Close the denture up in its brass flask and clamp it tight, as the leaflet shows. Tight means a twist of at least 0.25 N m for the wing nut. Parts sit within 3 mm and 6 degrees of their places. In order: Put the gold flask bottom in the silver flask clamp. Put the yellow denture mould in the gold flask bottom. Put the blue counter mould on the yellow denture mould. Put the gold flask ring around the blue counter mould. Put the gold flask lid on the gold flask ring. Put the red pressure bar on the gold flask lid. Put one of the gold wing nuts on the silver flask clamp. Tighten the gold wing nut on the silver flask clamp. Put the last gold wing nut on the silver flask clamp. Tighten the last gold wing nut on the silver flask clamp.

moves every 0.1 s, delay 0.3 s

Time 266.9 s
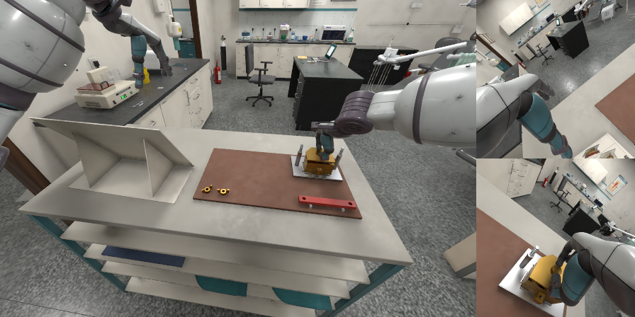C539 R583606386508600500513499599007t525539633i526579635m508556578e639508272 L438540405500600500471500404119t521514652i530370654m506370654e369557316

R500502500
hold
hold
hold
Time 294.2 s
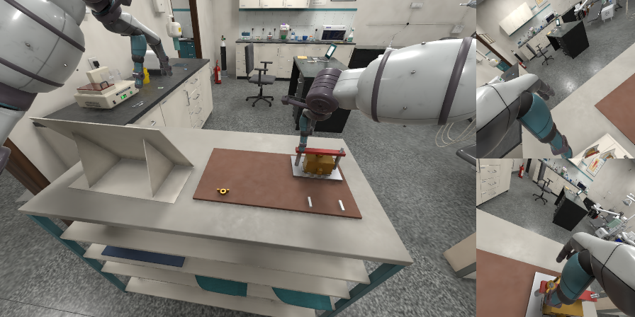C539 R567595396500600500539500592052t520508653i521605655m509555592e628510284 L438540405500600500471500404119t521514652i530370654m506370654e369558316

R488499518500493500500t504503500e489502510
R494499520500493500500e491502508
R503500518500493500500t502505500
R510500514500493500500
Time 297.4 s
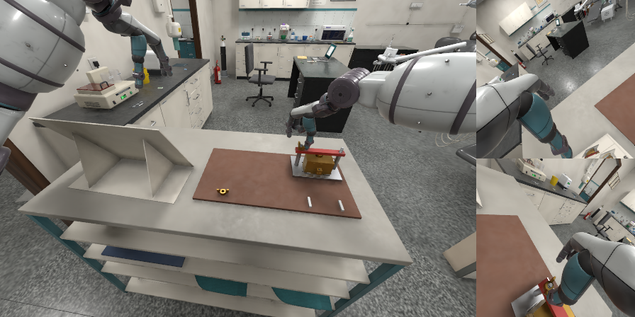C539 R559595396500600500455500589050t516510653i521605655m509555592e635521280 L438540405500600500471500404119t521514652i530370654m506370654e369558316

R488500514500493500500t506504500
R495501516500492500500t504506500
R503501516500492500500t501507500
R509501513500493500500t499507500
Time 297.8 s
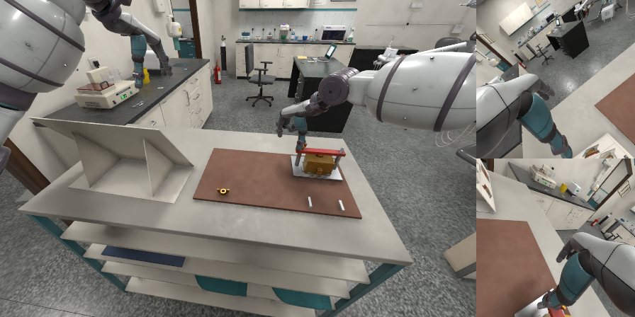C539 R552594399500600500445500584055t524504653i521605655m509555592e631523285 L438540405500600500471500404119t521514652i530370654m506370654e369558316

R507501508t497506501
Rt496504501
Rt495502500
R502501500500499500500t495501500
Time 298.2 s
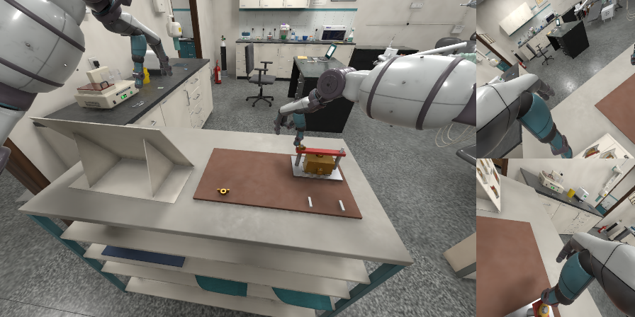C539 R554595404500600500438500578048t527511653i521605655m509555592e629528288 L438540405500600500471500404119t521514652i530370654m506370654e369558316

Rt495500499
hold
Rt495498499
R501500500
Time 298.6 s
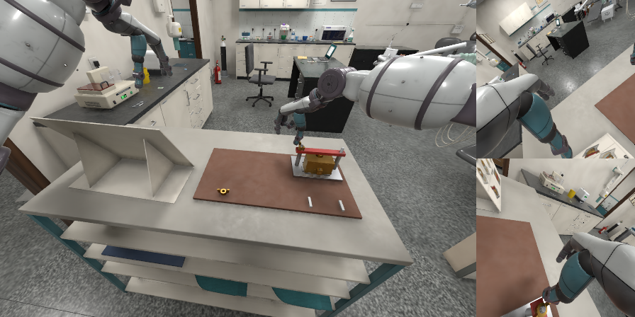C539 R554595404500600500437500578046t525513654i521605655m509555592e629529288 L438540405500600500471500404119t521514652i530370654m506370654e369558316

Rt496497500
Rt497498500i500499500
R501494499t499502496i500496495
R501486497t500507488i501493490
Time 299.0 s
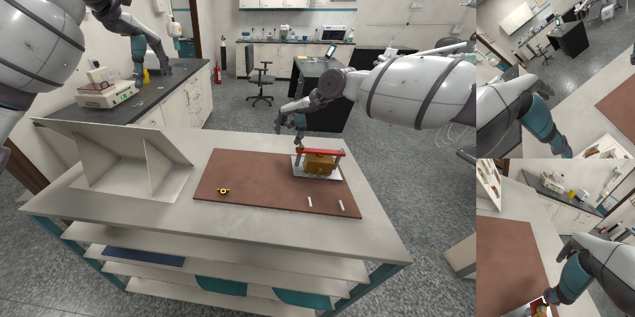C539 R554595404500600500437500578047t523513653i521605655m509555592e629529288 L438540405500600500471500404119t521514652i530370654m506370654e369558316

R508487488500496500500t502510482i502491485e510494490
R517495476500491500500t502508485i503491486e519501483
R524502471500488500500t501507492i502491491e525509477
R525505472499488500500t500506497i500498498e523513478
R519513479499491500500t500507498i500499500m500500499e516514485
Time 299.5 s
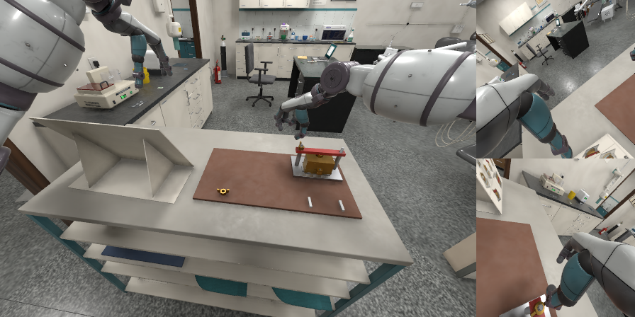C539 R556590400500600500434500575032t524522638i523595641m509555592e634527283 L438540405500600500471500404119t521514652i530370654m506370654e369557316

R510517490499495500500t500496501i500498499m500500501e508511492
R503518496t500497500i500499499m500500501e502509499
R500517500t500501500i500497499e499507502
R500511500t501505498i501495498m500500499
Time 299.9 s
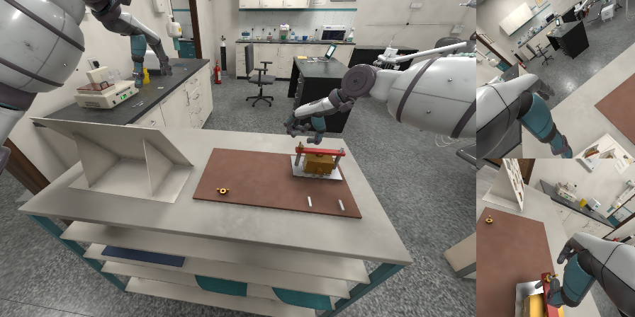C539 R565594390500600501424500565022t524530633i525590636m509555592e640532277 L438540405500600500471500404119t521514652i530370654m506370654e369557316

R500503500t501513496i502487495m500500496
Rt500501500i500499500m500499500
Rt500500501i500499501m500500501
Rt499494502i499502503m500500502
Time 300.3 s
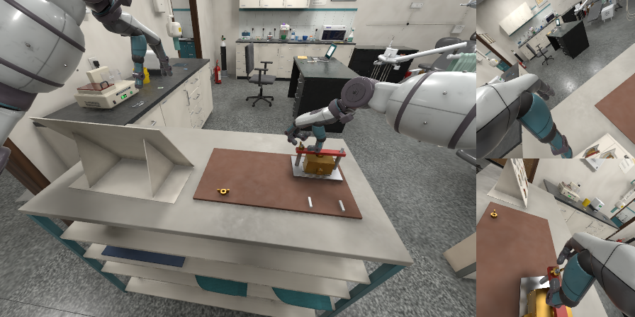C539 R565600390500600500423500564019t524530633i526585634m509555592e641534277 L438540405500600500471500404119t521514652i530370654m506370654e369558316

Rt500500501i500497502
R499499501t500504500i501496501
Ri501495500
Rt500505500i501494500
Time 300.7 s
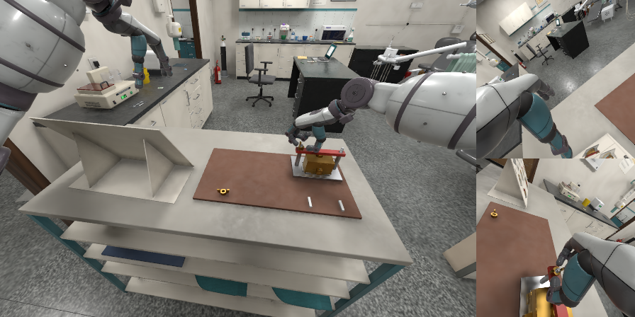C539 R565600390500600500424500564017t524531633i526581635m509554593e641534277 L438540405500600500471500404119t521514652i530370654m506370654e369558316

R500500500500501500500i500495500
R500500500500502500500t500503500i500495500
R501501500500511500500t500503500i500500499
R501501499500523500500t500503500e503473493
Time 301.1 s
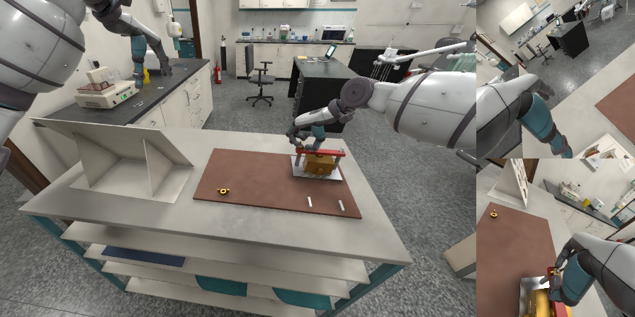C539 R565599390500600500424500565008t524537633i527575636m509554593e640534277 L438540405500600500471500404119t521514652i530370654m506370654e369558316

R502500499500529500500t500501499i500496499
R501500499501529500500t501502499i501494499m500500498e498465495 Le500501500
R501501499501529500500i501493498m500500497e493465499
R501501498500530500500t501503498m500500497e490466501
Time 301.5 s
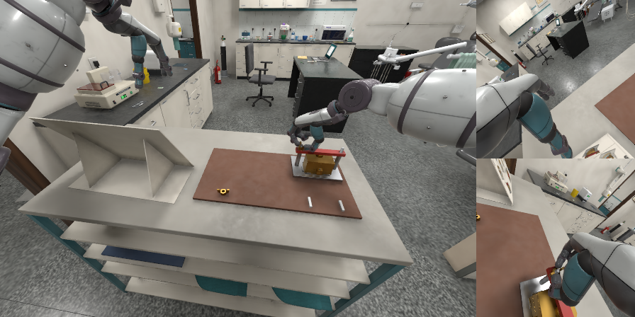C539 R565599390500600499444501583005t524539633i526576635m509554593e641526275 L438540405500600500471500404119t521514652i530370654m506370654e369558316

R501502498500531500500t502504498m500500497
R501502498500532499500t502505498i501494497
R501501498500535499500t503506498i501493497m500500498e484487512
R501501498500539499500
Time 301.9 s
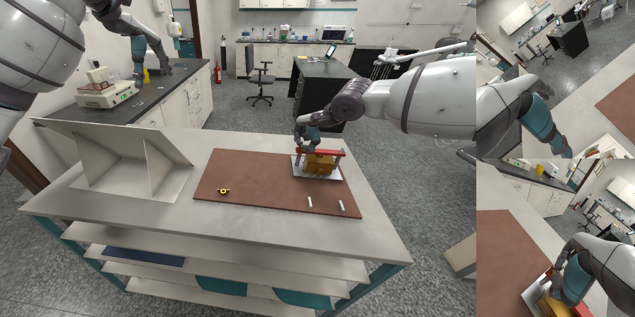C539 R565599390499600500485500599006t523538633i527574636m509554589e637513276 L438540405500600500471500404119t521514652i530370654m506370654e369558316

R500501498500540499500t503507498i501491497m500500499
R500501498500540499500t504504499i501494498e472493523
R501502498500540499500
R501502497499541499500t507506498i500493497e466497526
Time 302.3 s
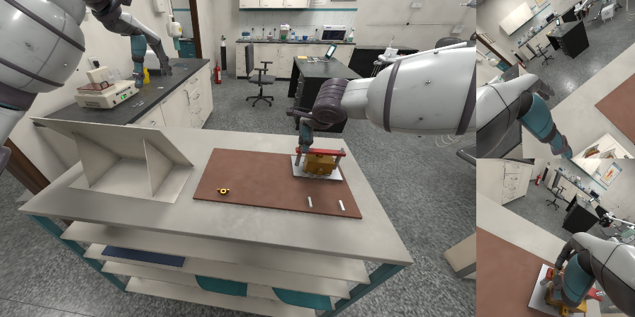C539 R565599389499600500537500593006t519538633i527574636m509554587e630509282 L438540405500600500471500404119t521514652i530370654m506370654e369558316

R501502497499541499500
R500502497499541498500e464501525
R500501496499542499500t511507498i500492497
R500501496499538499500
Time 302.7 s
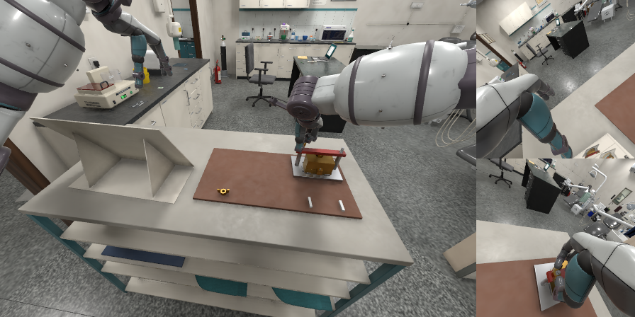C539 R565599389498600501581501558006t513538633i528574636m509554587e618508291 L438540405500600500471500404119t521514652i530370654m506370654e369558316

R499501495498523499500t514508498i501491496
R499501495498510499500t515509498i500491496m500500499
hold
Rt516511497i500490495m500500499
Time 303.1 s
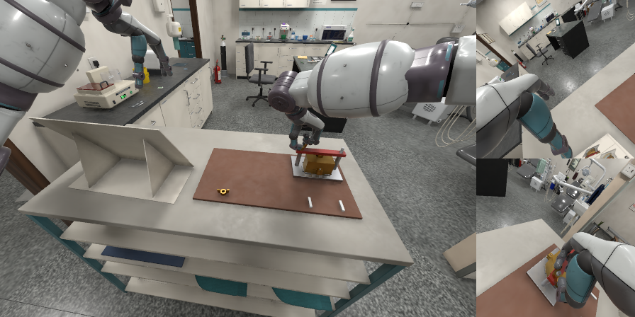C539 R565599389499600501598501518005t509538632i529572636m509554587e608510298 L438541405500600500471500404119t521514652i530370654m506370654e369558316

R499501495499502499500t513511497
R499501495500495500500t512506498i499497497m500500502e504495496
R500501495500487500500t510498501i498507499m500500505e510493492
R500501495499483500500t509494501i497513500m500500506e514495490
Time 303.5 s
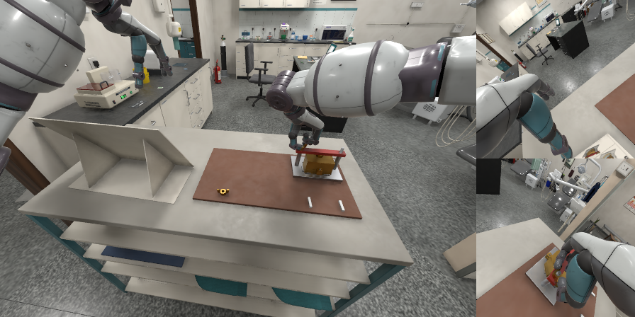C539 R565599390500600500598500519004t509539632i529572636m509554586e607511299 L438540405500600500471500404119t521514652i530370654m506370654e369558316

R501500496499482500500t513492501i497513500m500500505e515497490
R503499497500482500500t513491502i497513501e516497489
R503500498500481500500t513494501i497510501
R503500500500480501500t509497500
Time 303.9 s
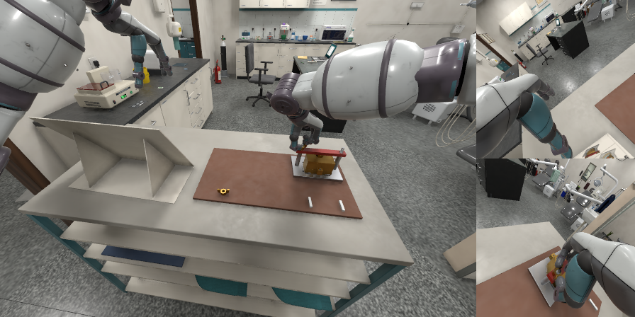C539 R565599389500600500590500543013t516534633i527581634m509554592e612508295 L438540405500600500471500404119t521514652i530370654m506370654e369558316

R501497501500482501500t502502499i500499500
R499488500500489501500t497509498i501491498m500500497e509491490
R493480497501495500500t497516495i503484495m500499496
R477481490501493500500t499520493i503482493m500499496
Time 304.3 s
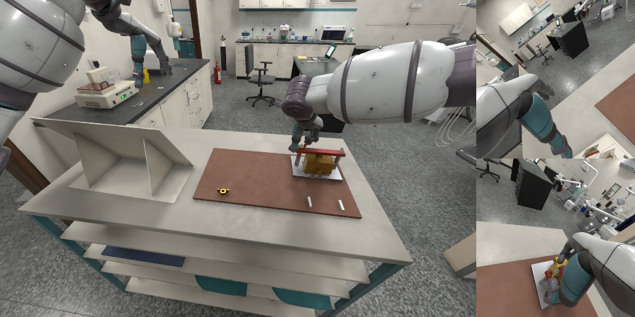C539 R565599389500600500574500567024t529528634i525590635m509554593e619508290 L438540405500600500471500404119t521514652i530370654m506370654e369558316

R463490482500489500500t498495501i499505502m500500499
R453502477499486500500i498511505m500500503e492495504
R448512476499484500500m500500503e489497507
R447515476500484501500m500501503e488501509
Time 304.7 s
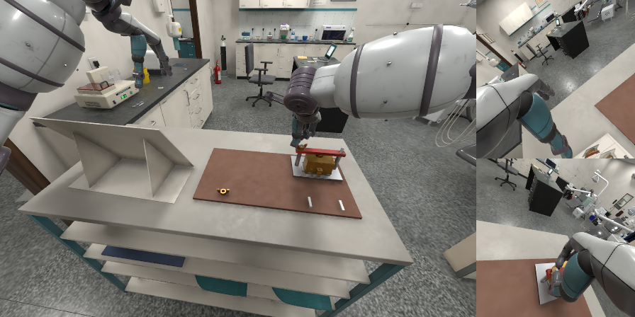C539 R557592385500600501566499575000t525544629i527574631m509554589e620503288 L438540405500600500471500404119t521514652i530370654m506370654e369558316

R447514476500484501500e488504510
R447513475500484501500e486504511
R447515474499484500500e483505513
R447514475499484500500e480505514
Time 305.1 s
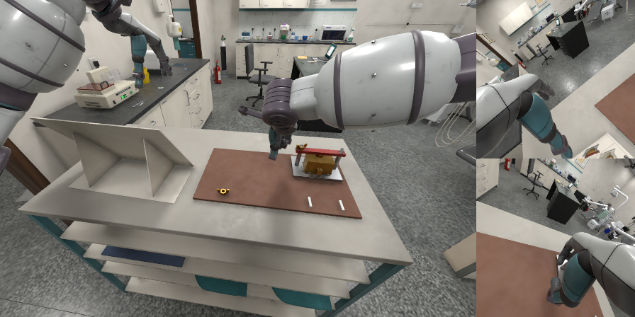C539 R534597375500600501546499589018t524531633i525585635m509554593e614503292 L438540405500600500471500404119t521514652i530370654m506370654e369558316

R446513476500483501500e478504514
R446513476500484501500e476506515
R450516477500485501500e477510515
R460525481499488501500e479516515
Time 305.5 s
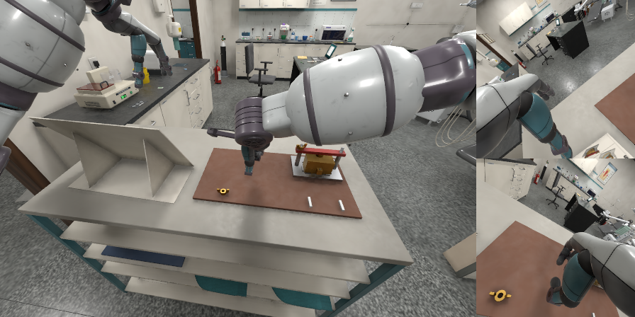C539 R511603364501600500523500597019t524531633i525585635m509555593e605504298 L438540405500600500471500404119t521514652i530370654m506370654e369558316

R473530487499491501500e483519513
R487528495
R497521499
R501511500
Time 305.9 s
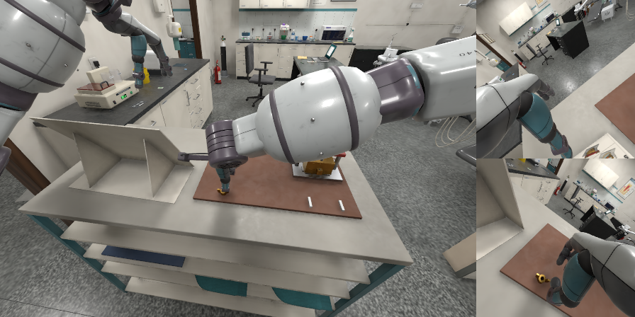C539 R494613356501600500505500600019t524531633i525585635m509555593e595510305 L438540405500600500471500404119t521514652i530370654m506370654e369558316

hold
hold
hold
R500506501
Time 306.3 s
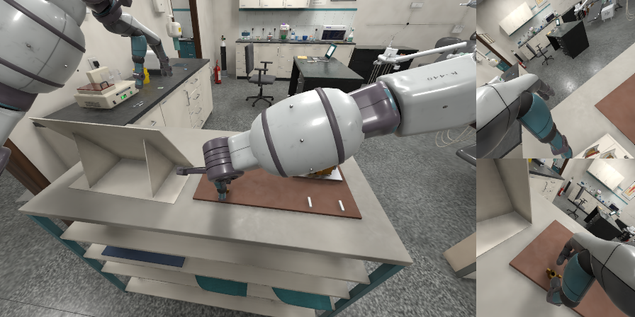C539 R493619356500600500505500600019t524531633i525585635m509555593e594515306 L438540405500600500471500404119t521514652i530370654m506370654e369558316

R500512502
R500513501e496507503
R500510501
R500505500
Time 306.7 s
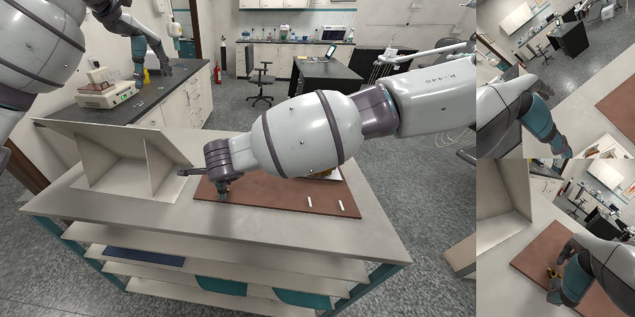C539 R493621356500600499505501600019t524531633i525585635m509555593e594517307 L438540405500600500471500404119t521514652i530370654m506370654e369558316

hold
hold
hold
Rt500501500i500498500
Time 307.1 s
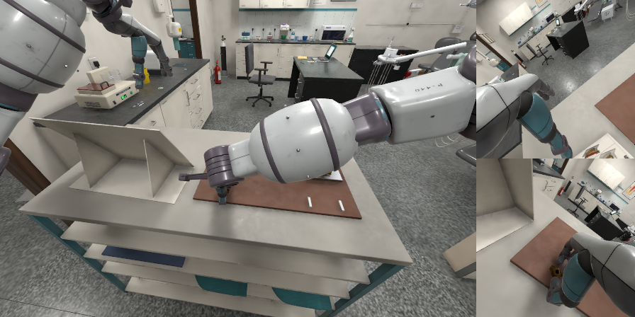C539 R493624356500600500505500600019t524531633i525585635m509555593e594518307 L438541405500600500471500404119t521514652i530370654m506370654e369558316

Rt500505500i500495500
Ri501495500
Ri501495500
Ri501495500
Rt500501500i500495500
Rt500502500i500495500
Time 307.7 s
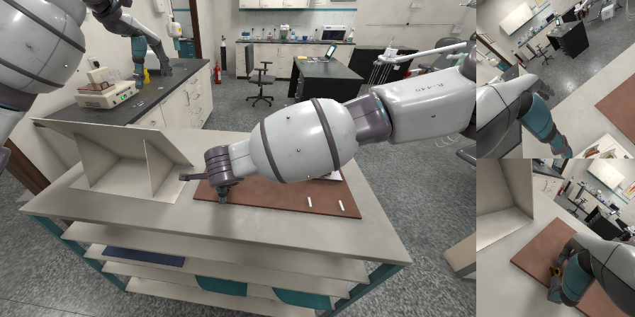C539 R493624356500600500505500600012t524535633i526581635m509555593e594518307 L438541405500600500471500404119t521514652i530370654m506370654e369558316

Rt500503500i500495500
Rt501504500i501495500
Rt501500500i500499499
Rt501502499i501498498m500500498
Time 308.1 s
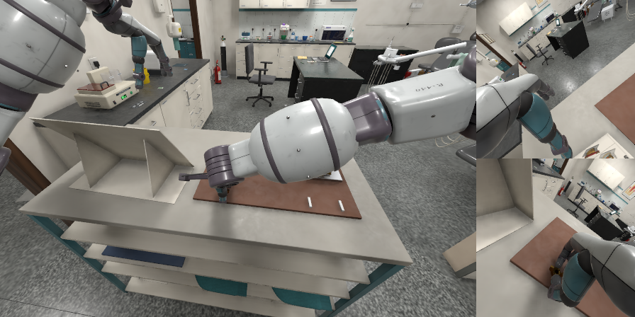C539 R493624356500600500505500600007t524537633i527575636m509555593e594518307 L438541405500600500471500404119t521514652i530370654m506370654e369558316

R500501500i500497498m500499496
Rt500504499i501496499
Rm500500496
Rm500500496
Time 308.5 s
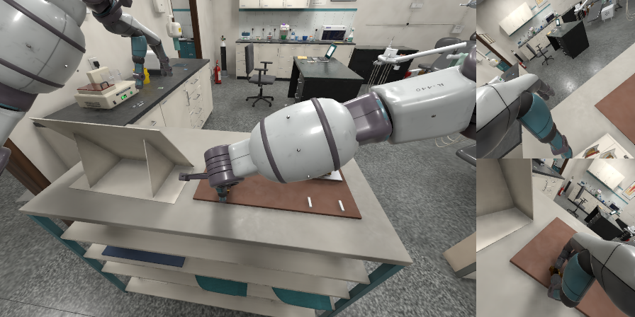C539 R493624356500600500505500600006t524538633i527573635m509554591e594518307 L438541405500600500471500404119t521514652i530370654m506370654e369558316

hold
Rm500500497
hold
hold
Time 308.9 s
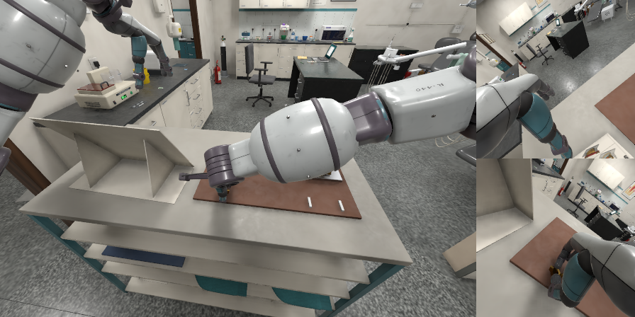C539 R493624356500600500505500600005t524538633i527573636m509554586e594518307 L438541405500600500471500404119t521514652i530370654m506370654e369558316

R500500500
R500497500
R500491500
R500480501t500504498i500495498e502487496
R503471502501501500500t500505498m500501498e504478493
R520469506500505500500t500504499i500497499e514479488
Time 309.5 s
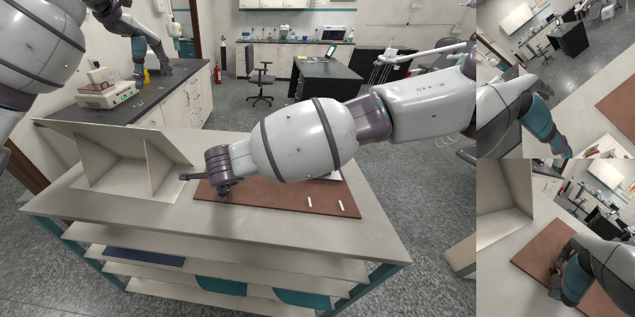C539 R493623356500600499505501600005t524538633i527573636m509554584e594517307 L438541405500600500471500404119t521514652i530370654m506370654e369558316

R538472511500509500500m500500499e525481483
R551480513500512500500i501496498e531488481
R556485515500514500500m500500501e532490480
R557490515499515500500e530495481
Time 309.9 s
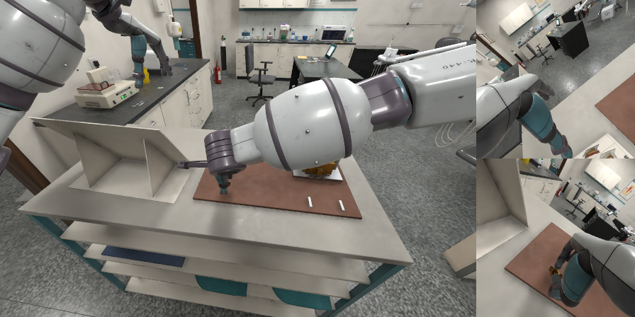C539 R499611358500600500510500600005t524538634i527573636m509555583e601508302 L438540405500600500471500404119t521514652i530370654m506370654e370558316

R556490515499515499500e528495481
R556489515500514499500t501505498i501495498m500500498e527494480
R556489514500514499500m500500497e526495480
R556490514500515499500m500500497e522496482
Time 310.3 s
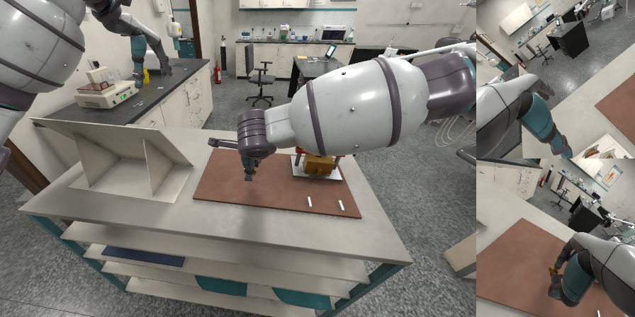C539 R522605364499600500530500595005t524538634i527573636m509555583e614506293 L438540405500600500471500404119t521514652i530370654m506370654e369558316

R556491514500515499500t500504498i500496498e520497483
R556490514500514500500m500500501e519496482
R557488515500514500500
R557489515500515499500i501497498m500500502
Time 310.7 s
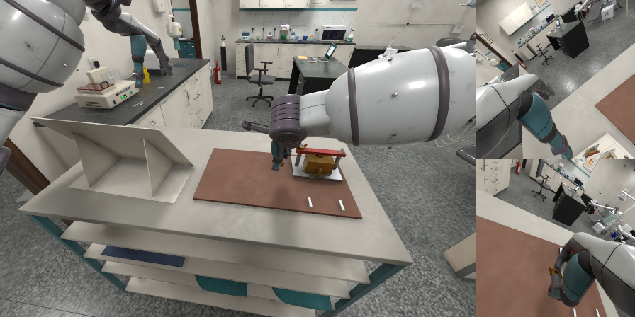C539 R546601370499600500549500587005t525538634i527572636m509555580e624504285 L438540405500600500471500404119t521514652i530370654m506370654e369558316

R557488515500515499500i501496498e513499487
R557488514500514499500t500505498e512498487
R557487514500514499500i501495498m500500499e511499488
R554489512500514499500t500506497i501494497m500500498e509499490
